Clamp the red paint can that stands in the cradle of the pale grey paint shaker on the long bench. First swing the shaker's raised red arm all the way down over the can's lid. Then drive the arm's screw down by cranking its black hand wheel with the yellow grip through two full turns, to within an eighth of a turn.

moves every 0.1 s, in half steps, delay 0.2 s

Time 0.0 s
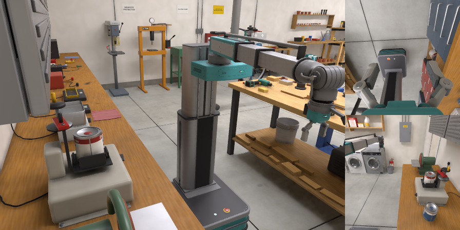C522 R612588427500600500409500459070e608539451

hold
R492500501496502499500
R476500500491506496500
R460498499485510493500
R450496497479514490500
R440494493473516491500
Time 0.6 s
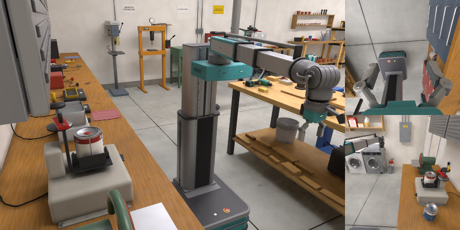C522 R608588426502600494407500463069e602539454

R432490492471518491500
R426486491469518490500
R425484490469518492500
R424480492469518494500
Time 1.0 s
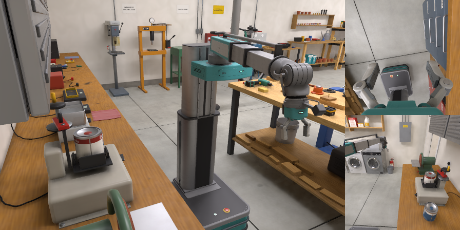C522 R595586425507597476404500473069e592539461

R422478494469518494500
R418474495468518496500
R412472494468520498500
R407470495470520499500
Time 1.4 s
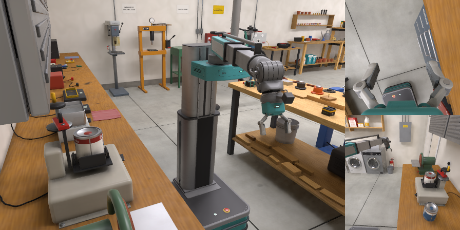C522 R578582423507588453401500486069e577539470

R401470498470520499500
R398468504471520501500
R399468510473520501500
R402470515475520502500
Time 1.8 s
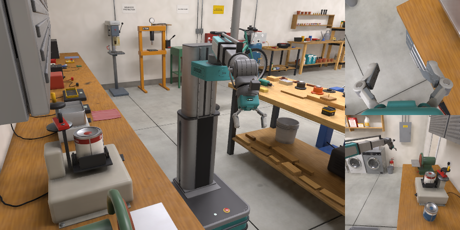C522 R555575423498574432400500503069e558539481

R403472519477520504500
R402474523481520505500
R400476526483520503500
R399478530487520504500
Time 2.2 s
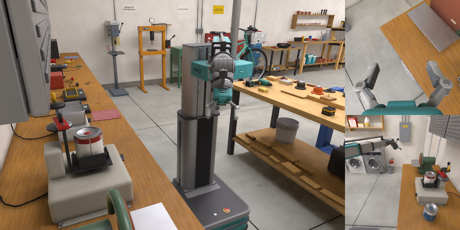C522 R536570426488562423401500516069e548539487

R398482534489520504500
R399488538493522503500
R401496541498522502500
R401500543500520500500
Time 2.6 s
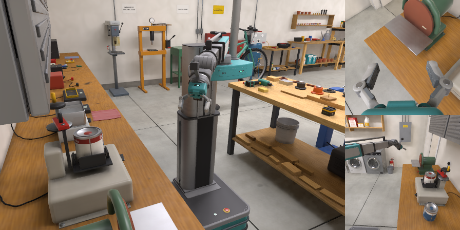C522 R514565433475555420405500530069e535539495

R400500545500520500500
R402500547500520502500
R428500536500516502500
R468500517
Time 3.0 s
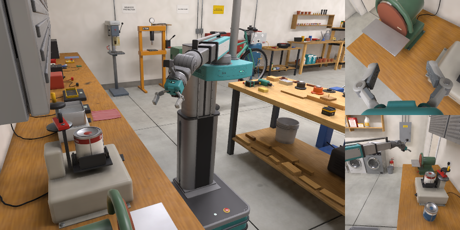C522 R493565442463554424410500544069e521539501

hold
hold
hold
R498500502
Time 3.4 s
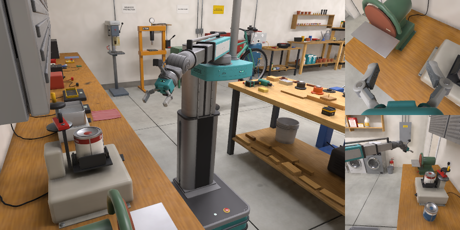C522 R486565445459554426413500548069e515539505

R482500511500504500500
R462500521500508500500
R439500534500512500500
R423500541500516500500
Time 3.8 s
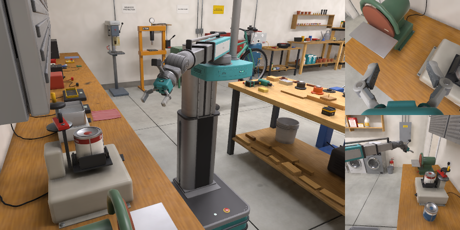C522 R484565447458554427413500550069e514539505

R414500547500520500500
R407500552500520500500
R407500554500520500500
R407498554500520500500
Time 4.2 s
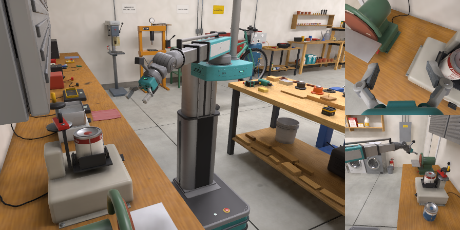C522 R467565456449554433420500560069e505539510

R408498556500522500500
R408500558502522500500
R410500559502522500500
R410500559500520500500
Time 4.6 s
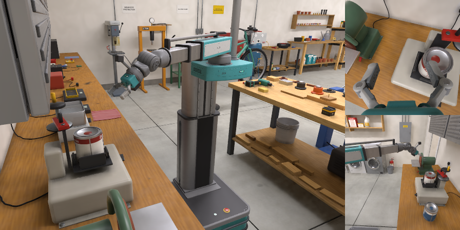C522 R444565470439554442432500573069e488539518

R412500559500520500500
R411500563500522500500
R413498563500522500500
R419498562500520500500
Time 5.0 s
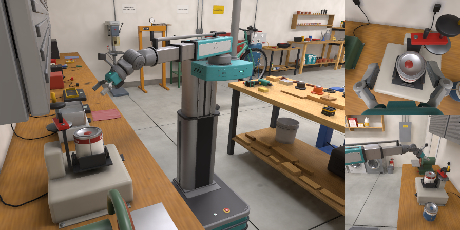C522 R427566481432554451442500581069e478539523

R422498557502518500500
R430498550502516500500
R444500539500514500500
R462500528500510500500
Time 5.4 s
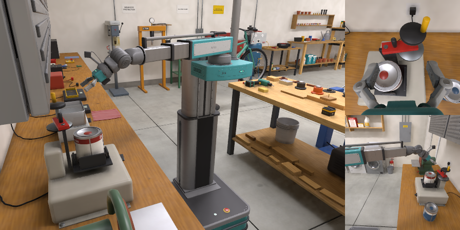C522 R409565494426555461454500589069e464539530

R481498515500506502500
R495498505
R500500500
hold
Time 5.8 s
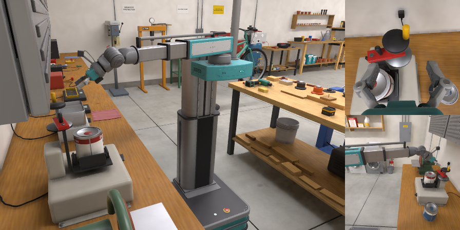C522 R402565499423554466459500591069e458539533

R500502500
R500512500e500512500
R500526500e500526500
R500540500e500538500
R500548500e500544500
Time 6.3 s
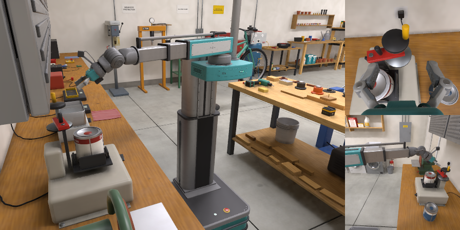C522 R402566499423554466459500591069e458540533

R500544498e500544500
R500530498e500530500
hold
hold
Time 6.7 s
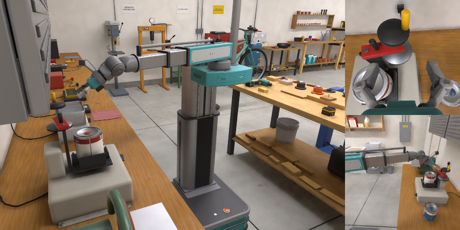C522 R402575499423554466459500591069e458549533

hold
hold
R479500494500500500486
R454498487500500500472
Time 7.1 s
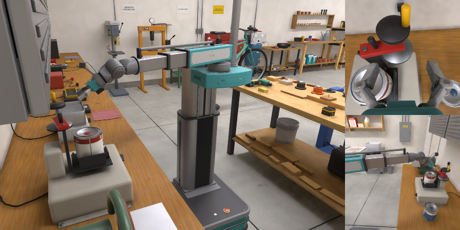C522 R402577499423554466459500591069e458550533

R435498480
R427498476500500502467
R433498478
R443498479500500502478
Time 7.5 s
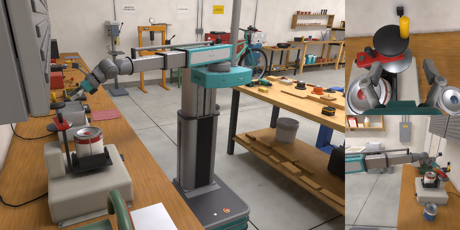C522 R394577496423554466459500591057e450550530

R460498485
R474498489
R487498494
hold
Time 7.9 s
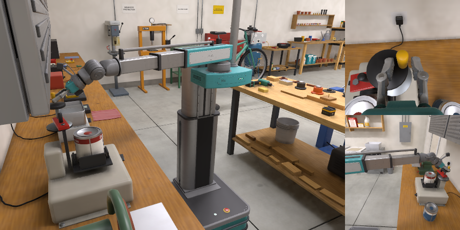C522 R381576492423553466459500591026e438550525

R500500500500500500487
hold
hold
hold
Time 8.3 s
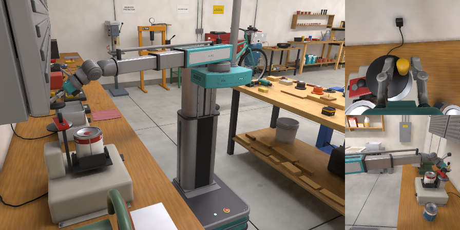C522 R380576491422553466459500591024e436550524

R500500500500500500497
hold
hold
R513500506
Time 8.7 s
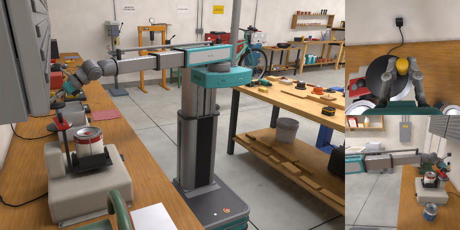C522 R380576491422553466459500591015e436550524

R528500513
R545500520
R557500521
R568500517500498500506
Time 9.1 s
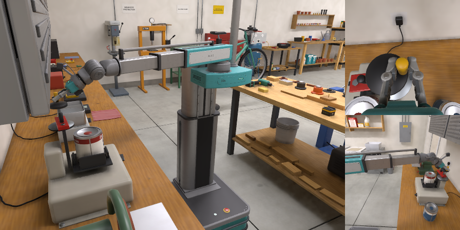C522 R383576493422553466460500591015e439550526

R575500510500498500508
R581500501500500500506
R583500493
R581500480500500500508
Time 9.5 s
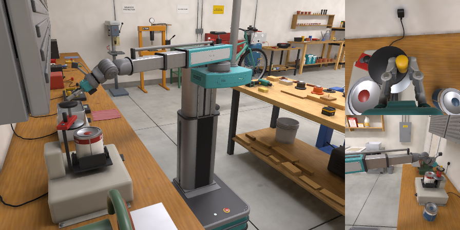C522 R397576496422553465459500591015e451550530

R574498473500500500506
R566498463500498500500
R556500459
R546500458
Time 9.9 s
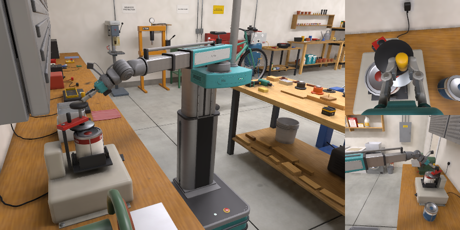C522 R413576491422552466460500592015e467550528

R538498458500498500508
R527500466500500500506
R520500471500500500514
R512500478498498500503
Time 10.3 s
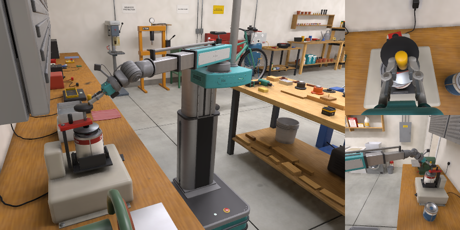C522 R422576483422552466460499591015e475550520

R509500483
R503498492
hold
hold
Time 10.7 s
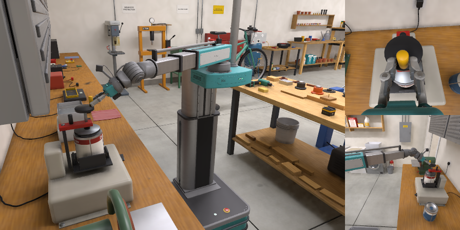C522 R424576479422552465459500591019e477550516

hold
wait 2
R504500491
R508500481
R513500472
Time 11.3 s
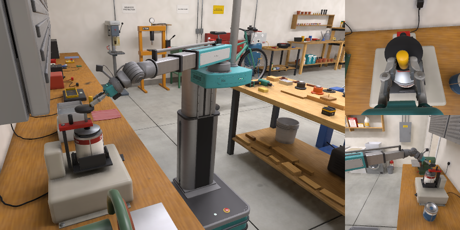C522 R424576479422552465459500591019e477550516

R516500470
R512500480
R506500489
hold
